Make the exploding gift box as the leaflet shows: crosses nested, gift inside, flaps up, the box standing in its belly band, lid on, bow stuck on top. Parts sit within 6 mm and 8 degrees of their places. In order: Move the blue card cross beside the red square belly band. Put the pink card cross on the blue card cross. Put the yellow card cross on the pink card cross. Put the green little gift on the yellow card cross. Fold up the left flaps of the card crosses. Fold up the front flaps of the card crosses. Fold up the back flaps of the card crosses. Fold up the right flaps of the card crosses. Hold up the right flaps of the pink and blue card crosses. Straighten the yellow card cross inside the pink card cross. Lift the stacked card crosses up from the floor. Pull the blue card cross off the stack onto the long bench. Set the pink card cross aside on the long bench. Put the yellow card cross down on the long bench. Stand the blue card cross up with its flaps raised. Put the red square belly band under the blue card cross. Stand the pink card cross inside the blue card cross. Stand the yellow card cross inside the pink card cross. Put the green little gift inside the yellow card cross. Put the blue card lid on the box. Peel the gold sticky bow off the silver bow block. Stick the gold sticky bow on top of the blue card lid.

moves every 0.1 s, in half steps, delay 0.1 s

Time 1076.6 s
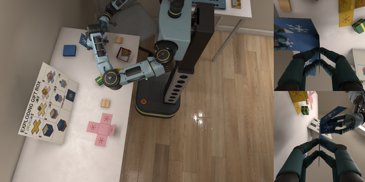C569 R438796471460507408499400493000t518494631i519506630m481504630r481493630e520749544 L434784435477595521490519402000t519505630i519494631m481494630r481505631e475739356

L501508476544498496500
L501508476544498496500
L501510478546498494500i499524485m499518490r499476486
L501510478546498494500
L499512480546498494500
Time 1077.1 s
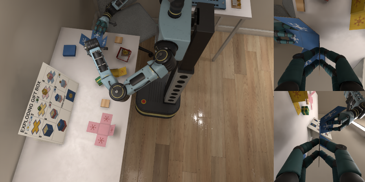C569 R438796471460507408499400493000t518494631i519506630m481504630r481493630e520749544 L434785431480585549492549413000t519505630i519494631m481494630r481505631e484745341

L499512480544498496500
L500512484542498496500
L500512486536498497500
L500510488528498498500
Rt500513493i500479488m500479487 L501506490520500499500
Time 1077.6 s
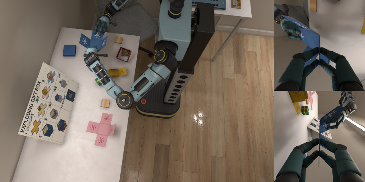C569 R438796471460507408499400493000t518494631i519506630m481504630r481493630e520749544 L434788428482568571496572431000t519506630i519495631m481494630r481505631e493750332

L501504494512500500500
Li499524485m499518490r499476485
hold
hold
L502498500
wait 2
